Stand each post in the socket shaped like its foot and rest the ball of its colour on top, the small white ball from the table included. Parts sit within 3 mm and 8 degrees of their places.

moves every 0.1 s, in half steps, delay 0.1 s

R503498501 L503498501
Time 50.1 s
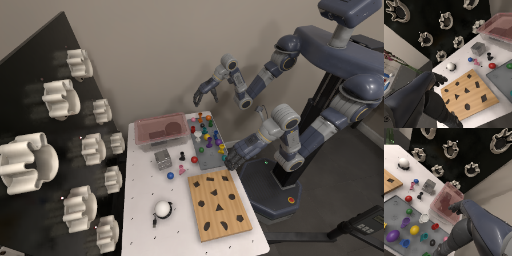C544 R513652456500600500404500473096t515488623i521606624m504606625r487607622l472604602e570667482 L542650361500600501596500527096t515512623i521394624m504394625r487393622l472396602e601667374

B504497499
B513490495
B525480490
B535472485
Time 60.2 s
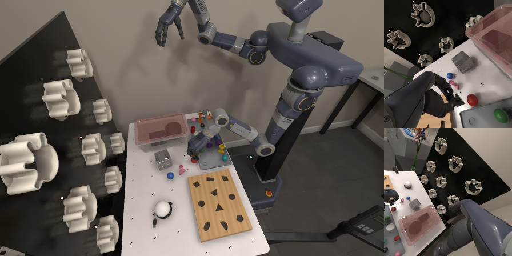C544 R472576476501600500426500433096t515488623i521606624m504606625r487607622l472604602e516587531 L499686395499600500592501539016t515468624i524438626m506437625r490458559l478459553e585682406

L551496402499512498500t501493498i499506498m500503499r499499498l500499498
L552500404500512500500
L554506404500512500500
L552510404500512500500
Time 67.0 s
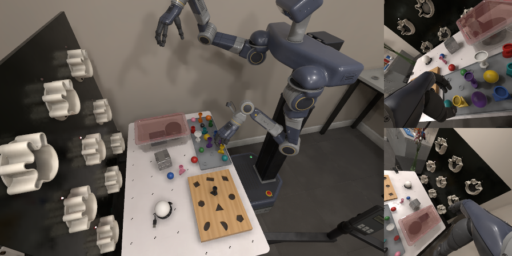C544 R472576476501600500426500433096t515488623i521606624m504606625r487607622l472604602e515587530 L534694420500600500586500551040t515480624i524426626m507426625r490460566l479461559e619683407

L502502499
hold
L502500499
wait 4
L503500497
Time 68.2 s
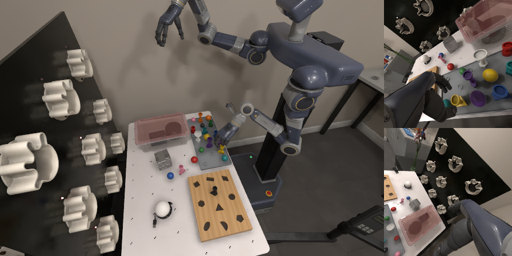C544 R472576476501600500426500433096t515488623i521606624m504606625r487607622l472604602e515587530 L534695420500600500586500551040t515480624i524426626m507426625r490460566l479461559e620683407

L500538500
L502536499
L504522501
L503510501
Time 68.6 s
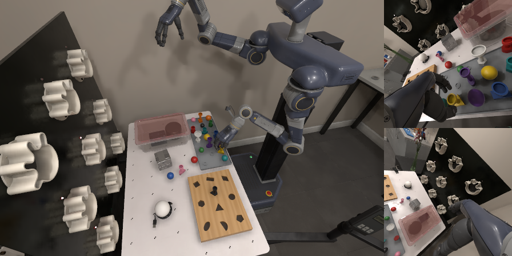C544 R472576476501600500426500433096t515488623i521606624m504606625r487607622l472604602e515587530 L534701420500600500586500551040t515480624i524426626m507426625r490460566l479461559e624682407

hold
L502500499
hold
Lt500496500i500505500m500504500
Lt500495500i500506500m500505500
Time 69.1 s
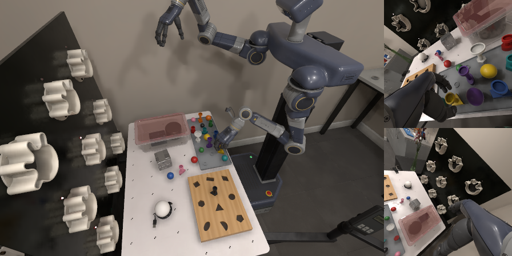C544 R472576476501600500426500433096t515488623i521606624m504606625r487607622l472604602e515587530 L534702421500600500586500551040t515480624i524426626m507426625r490460566l479461559e625682407

Lt500495500i500506500m500505500
Lt500496500i500505500m500505500
Lt500496500m500504500
Lt500499500m500501500
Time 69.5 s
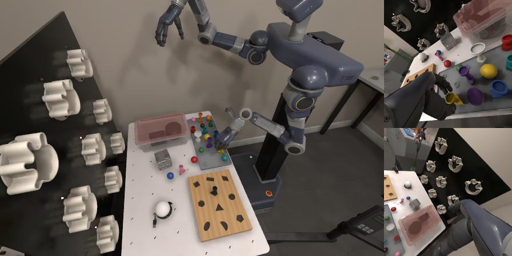C544 R472576476501600500426500433096t515488623i521606624m504606625r487607622l472604602e515587530 L534702421500600500586500551028t515475624i524433626m507432625r490460566l479461559e625682407

Lt500495499i499504499m500502499r500500499l500500499
Lt501492498i499505499m500503499r500500497l500500497
L502496499
L501476497500498500500t501492498i500505499m500504499r500500497l501500497
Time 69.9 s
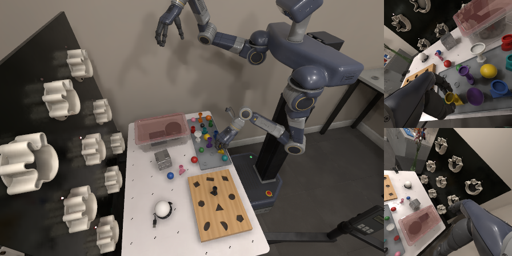C544 R472576476501600500426500433096t515488623i521606624m504606625r487607622l472604602e515587530 L534702421500600500586500551023t515473624i524435626m507434625r490460564l479461557e625682407

L500452494500496500500r500500497l501499498
L497430476500494500500l501499498
L497420455500490500500r500500497l500500498
L494426435500488500500
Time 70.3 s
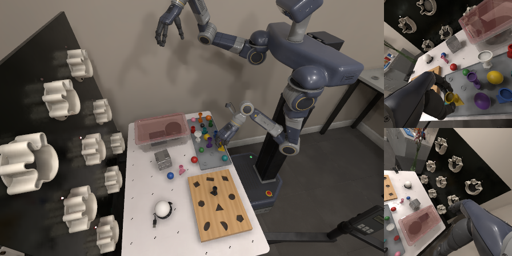C544 R472576476501600500426500433096t515488623i521606624m504606625r487607622l472604602e515587530 L534691417500600500584500554022t515472624i524436626m507435625r490460561l479460555e618683407

L492440421500488500500r500499497l500500498
L491454411500488500500
L491464404500486500500
L492474400499486498500r500499498l500499499
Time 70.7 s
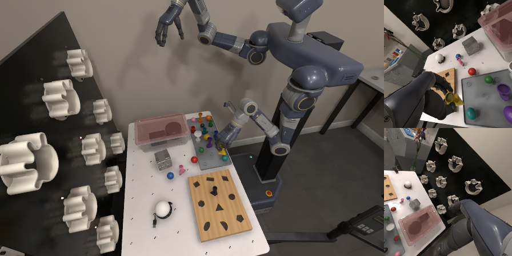C544 R472576476501600500426500433096t515488623i521606624m504606625r487607622l472604602e515587530 L531679399500600501578500562022t515472624i524436626m507435625r490459558l479460552e606685408

L490484399500486500500
L490492399500486500500
L490496399498486501500r499499499l500499499
L489502397498484501500
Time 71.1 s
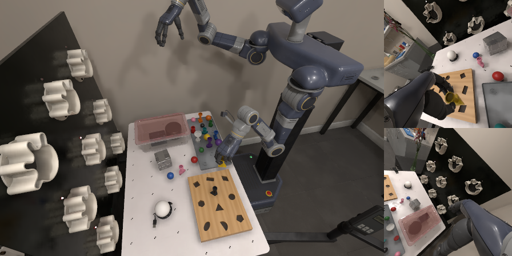C544 R472576476501600500426500433096t515488623i521606624m504606625r487607622l472604602e516587530 L529676377500600501572499570022t515472624i524436626m507435625r490458556l478459551e597684406

L491508396498486501500
L490516399498486501500
L490524400498486501500
L489534405499488503500
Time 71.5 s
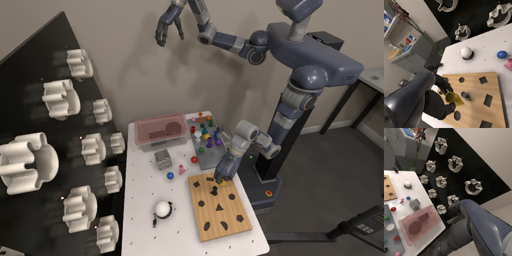C544 R472576476501600500426500433096t515488623i521606624m504606625r487607622l472604602e515587531 L526679355500600501564499577022t515472624i524436626m507435625r490457556l478458551e590683402

L490544413499488503500
L495554437498490501500
L497558463498492501500
L500548485
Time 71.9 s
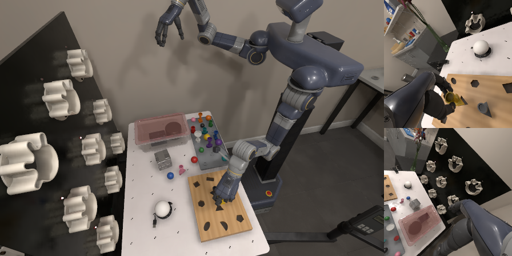C544 R472576476501600500426500433096t515488623i521606624m504606625r487607622l472604602e516587531 L524689338500600501557499582022t515472624i524436626m507435625r490457556l478458551e588682399

L501534497
L501520502
L501510502
L501504502
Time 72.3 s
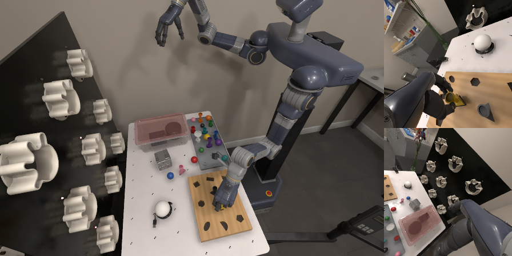C544 R472576476501600500426500433096t515488623i521606624m504606625r487607622l472604602e516587530 L524696337500600501556500583022t515472624i524436626m507435625r490457556l478458551e591683401

hold
hold
hold
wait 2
L505500503497502503500
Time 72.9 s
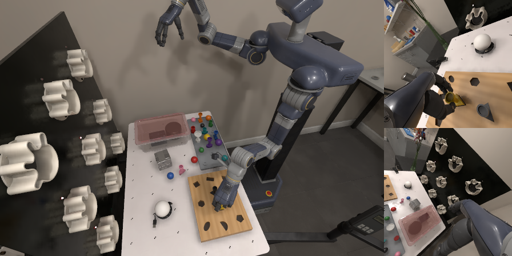C544 R472576476501600500426500433096t515488623i521606624m504606625r487607622l472604602e516587530 L524696337500600501556500583022t515472624i524436626m507435625r490457556l478458551e591683401

L506502505495504506500
L505506503
L503510501
L503512501
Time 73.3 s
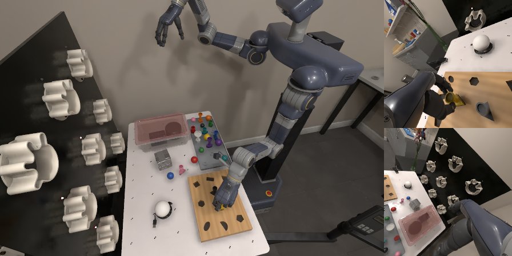C544 R472576476501600500426500433096t515488623i521606624m504606625r487607622l472604602e516587530 L524697337497600499558503582022t515472624i524436626m507435625r490457556l478458551e594684403

L501510502
L501510502
L503510501
L503510501
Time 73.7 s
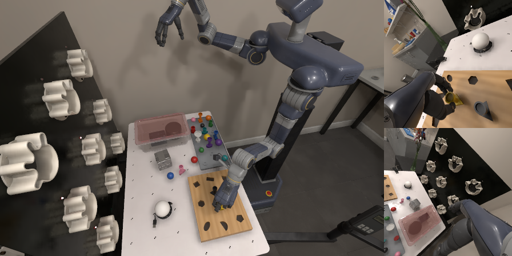C544 R472576476501600500426500433096t515488623i521606624m504606625r487607622l472604602e516587530 L524700338497600499558503582022t515472624i524436626m507435625r490457556l478458551e595684404

L502504499
L502500499
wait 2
Lt501495499i499504499m500502499
Lt500499500i500501500m500501500
Lt500501500i500499500m500499500
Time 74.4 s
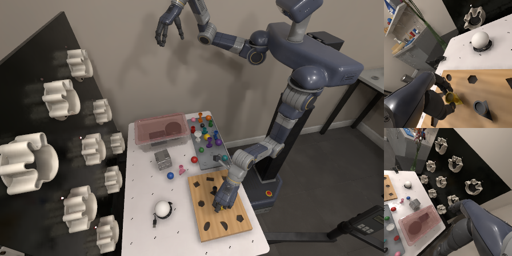C544 R472576476501600500426500433096t515488623i521606624m504606625r487607622l472604602e516587530 L524701337497600499558503582023t515473624i524436626m507435625r490457556l478458551e595684404

L502498499t500502500i500498500m500497500
L502490499t500503500i500496500m500496500
L499478503t500504500i500495500m500495500
L488464516500494500500t500505500i500493500m500495500r500503503l500501501
L473454534500488500500m500496500r500502506l501502505
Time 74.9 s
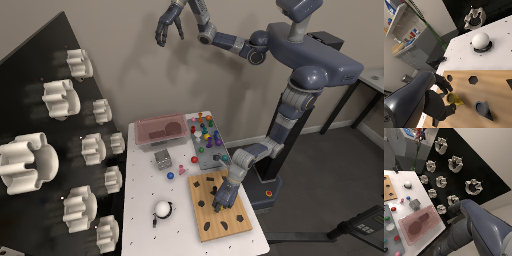C544 R472576476501600500426500433096t515488623i521606624m504606625r487607622l472604602e516587530 L524699337497600499558503582031t515476624i524431626m507430625r490457556l478458551e594684403

L453458552500482500500r500501505l500502504
L441470566502478499500r500500503l501501506
L435480573502474499500r500500502
L432484571500472500500r500500502l501500504
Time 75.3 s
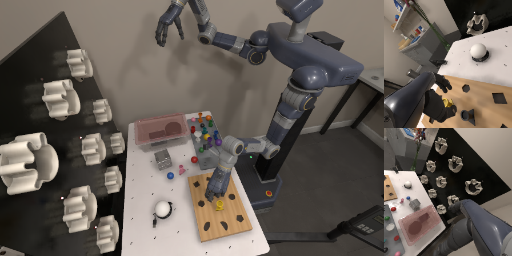C544 R472576476501600500426500433096t515488623i521606624m504606625r487607622l472604602e516587530 L515691348498600499547502588039t515480624i524426626m507427625r490460561l478461556e587682402

L430490572501472497500r500500502l500500502
L430496572501472497500r500500502
L433500573502472499500r500500502e433470506
L435502575502474499500r500500502
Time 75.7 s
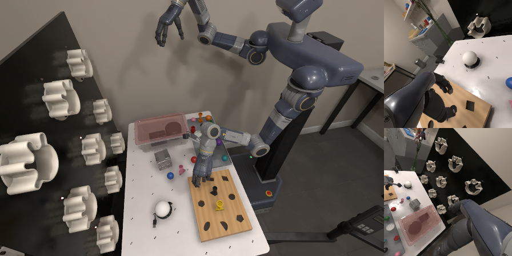C544 R472576476501600500426500433096t515488623i521606624m504606625r487607622l472604602e516587530 L499689363499600499527501596039t515480624i524426626m507426625r490460564l478461559e574678402

L436506572502474499500
L438512571503476501500
L446516563503480501500
L457520551500484500500
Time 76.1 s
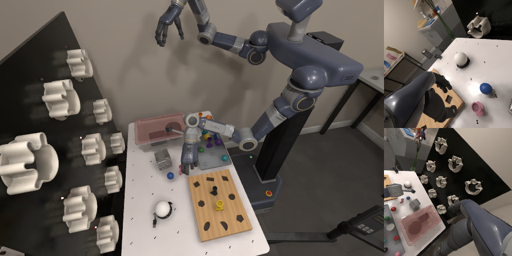C544 R472576476501600500426500433096t515488623i521606624m504606625r487607622l472604602e516587531 L485690380500600500508500600039t515480624i524426626m507426625r490460566l478461560e560670406

L474522531500490500500
L488520514501494502500
L495514504
L500508500
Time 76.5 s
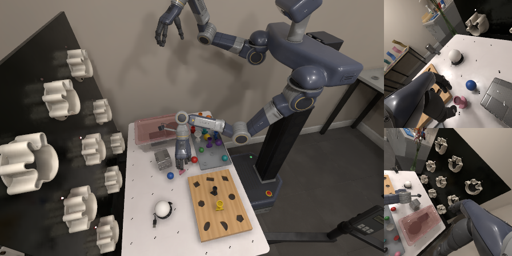C544 R472576476501600500426500433096t515488623i521606624m504606625r487607622l472604602e516587531 L478695387500600499499501600039t515480624i524426626m507426625r490460566l478461560e554665410

L502504499
hold
hold
hold
L504518499t500498500i499503499m499501500
